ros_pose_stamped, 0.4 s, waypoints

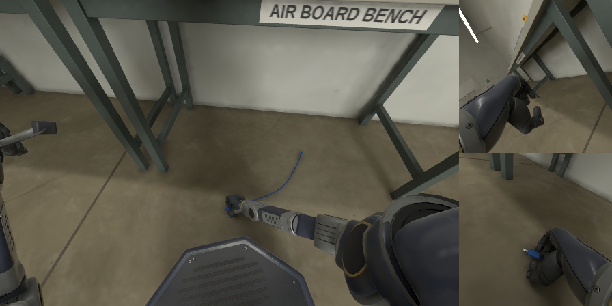R 437 -81 -4, -5 36 -93, 99 13 0, 12, tips 18 28 106, 18 65 108, 6 43 75, -10 40 67, -21 39 60. L 480 414 595, 47 32 -82, -67 -47 -57, 9, tips 18 -30 106, 18 -64 108, 7 -43 75, -10 -40 66, -22 -39 60. Base. Head -12 52. Camera 105 -15 902, 60 -13 -79, -21 -98 0
right_pose: {position: {x: 0.4372, y: -0.0812, z: -0.0041}, orientation: {x: -0.647, y: -0.740, z: -0.119, w: 0.139}}
right_gripper: {position: 0.0116}
right_thumb: {thumb_x: 0.0179, thumb_y: 0.0276, thumb_z: 0.1064}
right_index: {index_x: 0.0177, index_y: 0.0650, index_z: 0.1076}
right_middle: {middle_x: 0.0063, middle_y: 0.0434, middle_z: 0.0745}
right_ring: {ring_x: -0.0100, ring_y: 0.0400, ring_z: 0.0666}
right_little: {little_x: -0.0208, little_y: 0.0391, little_z: 0.0600}
left_pose: {position: {x: 0.4798, y: 0.4144, z: 0.5950}, orientation: {x: -0.845, y: 0.443, z: -0.141, w: 0.266}}
left_gripper: {position: 0.0091}
left_thumb: {thumb_x: 0.0177, thumb_y: -0.0298, thumb_z: 0.1064}
left_index: {index_x: 0.0176, index_y: -0.0644, index_z: 0.1078}
left_middle: {middle_x: 0.0065, middle_y: -0.0432, middle_z: 0.0748}
left_ring: {ring_x: -0.0098, ring_y: -0.0399, ring_z: 0.0660}
left_little: {little_x: -0.0216, little_y: -0.0393, little_z: 0.0599}
base: {forward: 0.0000, left: 0.0000, turn_left: 0.000}
head: {pan: -0.207, tilt: 0.907}

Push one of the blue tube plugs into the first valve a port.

right_pose: {position: {x: 0.4365, y: -0.0807, z: -0.0052}, orientation: {x: -0.647, y: -0.740, z: -0.119, w: 0.138}}
right_gripper: {position: 0.0032}
right_thumb: {thumb_x: 0.0176, thumb_y: 0.0329, thumb_z: 0.1063}
right_index: {index_x: 0.0177, index_y: 0.0584, index_z: 0.1076}
right_middle: {middle_x: 0.0062, middle_y: 0.0433, middle_z: 0.0749}
right_ring: {ring_x: -0.0101, ring_y: 0.0400, ring_z: 0.0666}
right_little: {little_x: -0.0204, little_y: 0.0391, little_z: 0.0600}
left_pose: {position: {x: 0.4799, y: 0.4143, z: 0.5948}, orientation: {x: -0.844, y: 0.443, z: -0.141, w: 0.266}}
left_thumb: {thumb_x: 0.0177, thumb_y: -0.0297, thumb_z: 0.1063}
left_index: {index_x: 0.0175, index_y: -0.0645, index_z: 0.1077}
left_ring: {ring_x: -0.0101, ring_y: -0.0400, ring_z: 0.0665}
left_little: {little_x: -0.0211, little_y: -0.0385, little_z: 0.0592}
base: {forward: 0.0001, left: -0.0002, turn_left: 0.000}
head: {pan: -0.204, tilt: 0.907}
